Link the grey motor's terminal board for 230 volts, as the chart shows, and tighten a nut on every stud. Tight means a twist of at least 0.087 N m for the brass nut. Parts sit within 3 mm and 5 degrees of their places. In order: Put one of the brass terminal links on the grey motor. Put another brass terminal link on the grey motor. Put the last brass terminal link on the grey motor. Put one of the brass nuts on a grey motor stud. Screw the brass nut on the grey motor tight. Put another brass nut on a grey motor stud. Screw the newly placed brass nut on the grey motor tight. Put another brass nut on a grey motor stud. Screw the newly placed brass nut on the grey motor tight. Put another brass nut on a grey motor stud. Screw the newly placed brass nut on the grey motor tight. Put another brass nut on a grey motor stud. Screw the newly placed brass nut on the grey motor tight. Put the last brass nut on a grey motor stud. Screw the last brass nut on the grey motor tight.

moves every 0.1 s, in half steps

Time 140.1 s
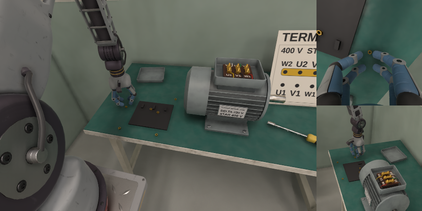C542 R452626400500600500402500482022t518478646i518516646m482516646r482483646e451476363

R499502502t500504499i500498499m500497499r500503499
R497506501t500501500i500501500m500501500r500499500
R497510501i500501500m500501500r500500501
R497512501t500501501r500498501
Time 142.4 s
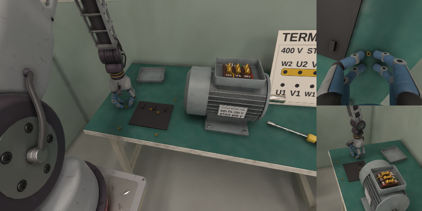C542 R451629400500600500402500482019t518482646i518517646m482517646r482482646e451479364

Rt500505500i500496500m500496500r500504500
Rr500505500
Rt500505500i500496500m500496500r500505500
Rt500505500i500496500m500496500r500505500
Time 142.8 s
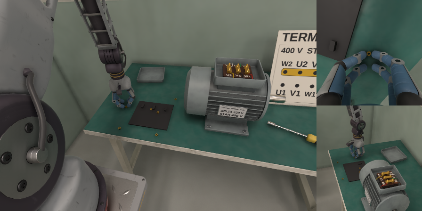C542 R451629400500600500402500482010t518487647i518513646m482513646r482487646e451479364

Rt500505500i500496500m500496500r500505500
Rt500505500i500496500m500496500r500505500
Rt500505500i500496500m500496500r500505500
Rt500500499i500501500m500496500r500505500
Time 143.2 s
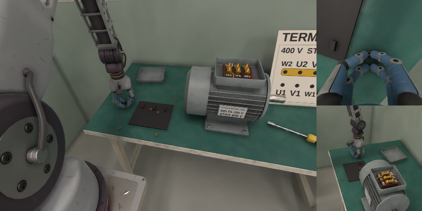C542 R451629400500600500402501482004t518491647i518510647m482508646r482493647e451479364

Ri500501500m500495500
Rt500504499i500496499m500498499r500503499
R500502500t500508498i500491497m500493497r500507497
Rt500508498i500490496m500493496r500508496
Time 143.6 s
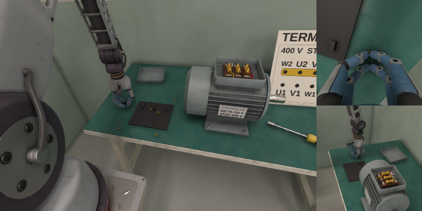C542 R451629400500600500402500482000t518493646i518508646m482507646r482494647e451479364

hold
hold
Rt500504498m500493497
hold
hold
hold
R500502500
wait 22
R500496500t500502499i500494498m500494497r500506497
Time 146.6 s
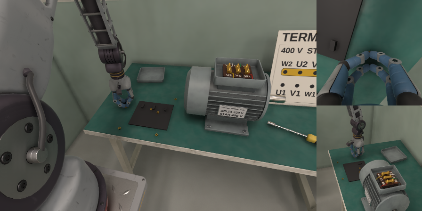C542 R451629400500600500402500482000t518495645i518507645m482507646r482495646e451478364

R500492500t500497500i500500499m500500499r500499499
R500486500t500492501i500506501m500506500r500492500
R500482500t500491501i500508501m500508501r500490501
R502476501
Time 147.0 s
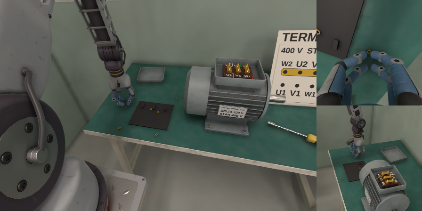C542 R451625400500600500402500482010t518487646i518513646m482512646r482488646e451476363

R502478501
R501486498r500498500
Ri500501500m500501500
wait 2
Rt500497501i500503501m500503501r500497501
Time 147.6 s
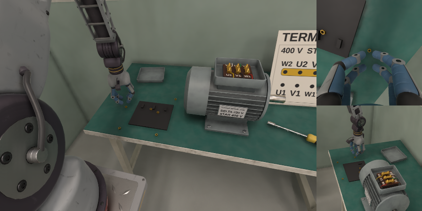C542 R451623400500600500402500482015t518485647i518515646m482515647r482484647e451474361

Rt500483505i500517505m500517505r500483505
Rt500464505i500538505m500538505r500462505
Rt500454501i500550500m500550500r500450500
Rt500460496i500543495m500543495r500457495
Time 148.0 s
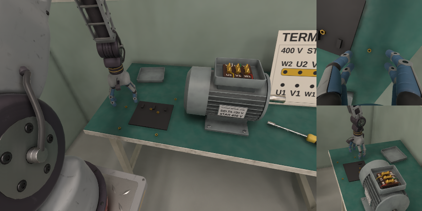C542 R451623400500600500402500482097t518444651i518556651m482556652r482443652e451474361

Rt500475494
Rt500487496
Ri500504499
hold
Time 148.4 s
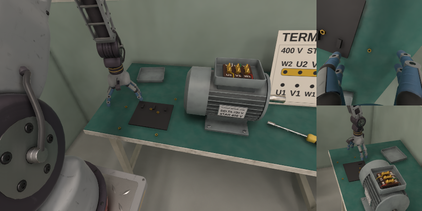C542 R451623400500600500402500482126t518425646i518574647m482573647r482426647e451474361

Rt500507501i500498500m500499500r500501500
Rt500514500i500494500m500495500r500505500
Ri500491500m500492500r500509500
Rt500509500i500490500m500490500r500510500
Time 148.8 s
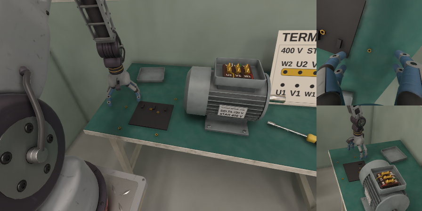C542 R451623400500600500402500482112t518438647i518566647m482567647r482433647e451474361

Rt500506500i500489500m500489500r500510500
Rt500505500i500489500m500489500r500510500
Rt500504500i500489500m500489500r500511500
Rt500504500i500489500m500489500r500511500
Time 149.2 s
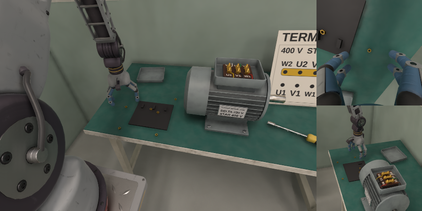C542 R451623400500600500402500482093t518444647i518553647m482554647r482446647e451474361

Rt500505500i500489500m500489500r500511500
Rt500507500i500489495m500489496r500511497
Rt500508500i500489490m500489491r500511492
Rt500508499i500489487m500489487r500511488
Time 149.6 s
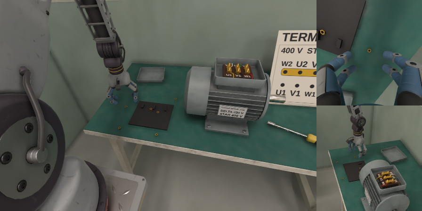C542 R451623400500600500402500482069t518453647i518538640m482539641r482461642e451474361

Rt500508495i500490488m500490487r500510486
Rt500508492i500490493m500490492r500510491
Rt500509488i500490496m500490496r500510495
Rt500509488i500490499m500490499r500510499
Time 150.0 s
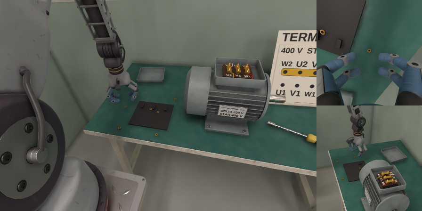C542 R451623400500600500402500482046t518464637i518526631m482526631r482473631e451474361

Rt500510492i500495500m500495500r500505500
Rt500508496i500495500m500495500r500505500
Rt500507499i500496500m500496500r500505500
Rt500506500
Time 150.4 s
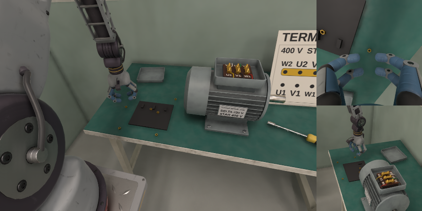C542 R451623400500600500402500482029t518474631i518520631m482520631r482480631e451474361

Rt500506500
Rt500505500
Rt500502500
Rt500501499i500496498m500496498r500504498
Rt500501500i500501500m500499500r500500499
Rt500502500i500501500r500499500
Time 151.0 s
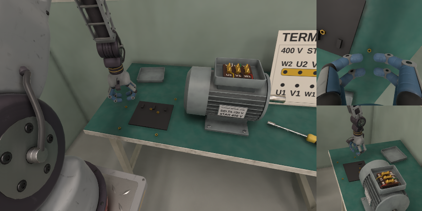C542 R451623400500600500402500482021t518480630i518517630m482517630r482483630e451474361

Rm500502501r500498501
hold
Rm500501500
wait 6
R499502502
R499506502
R500510500
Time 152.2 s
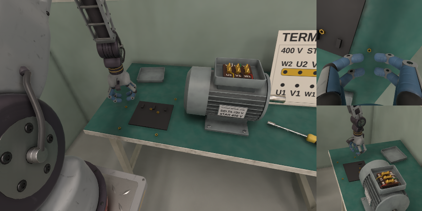C542 R451623400500600500402500482021t518482631i518519630m482519630r482482630e451474361

R500512500
R500514500
R500516500
R500518500
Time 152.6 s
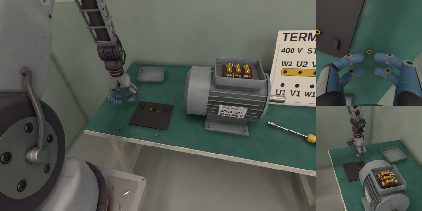C542 R451626400500600500402500482021t518482631i518519630m482519630r482482630e451477363

R500518500
R500514500
R498510499
R498506499
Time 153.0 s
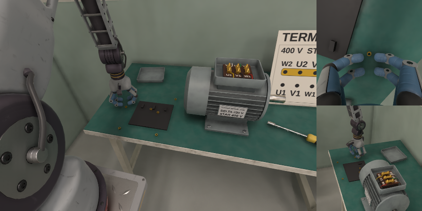C542 R451630400500600500402500482021t518482631i518519630m482519630r482482630e451479364

hold
hold
R502508501
R501514503
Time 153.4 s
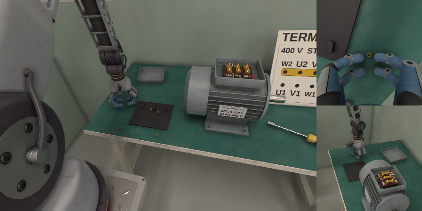C542 R451631400500600500402500482021t518482631i518519630m482519630r482482630e451480365

R499516502
R498512499
R500508500
hold
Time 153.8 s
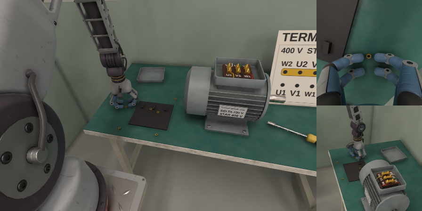C542 R451633400500600500402500482021t518482631i518519630m482519630r482482630e451482366

hold
hold
hold
R500502500
hold
R500502500
R500502500
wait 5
Rt500503500i500497500m500497500r500503500
Rt500505500i500495500m500495500r500505500
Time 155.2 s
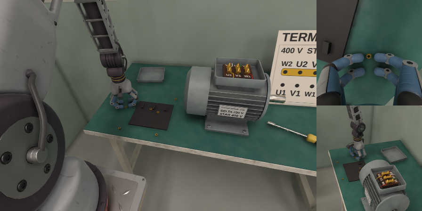C542 R451633400500600500402500482020t518482630i518518630m482518630r482482630e451482366

hold
Rt500503500i500496500m500495500r500505500
Rt500503500i500496500m500495500r500505500
Ri500496500r500505500
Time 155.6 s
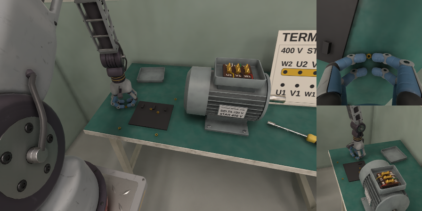C542 R451633400500600500402500482010t518487630i518513630m482512630r482488630e451482366

R500502500t500503500i500496500m500495500r500505500
Rt500503500i500498500m500496500r500505500
Rt500499500i500501500m500496500r500505500
Rt500499500i500500501m500498500r500501500
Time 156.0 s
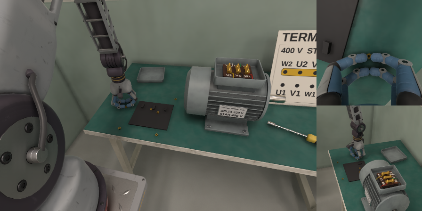C542 R451633400500600500402500482006t518489630i518511630m482508630r482493630e451482366

Rt500501499i500496498m500498498r500502498
Rt500504498i500494497m500496497r500504497
hold
Rt500503499i500495498m500496498
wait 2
R500496500
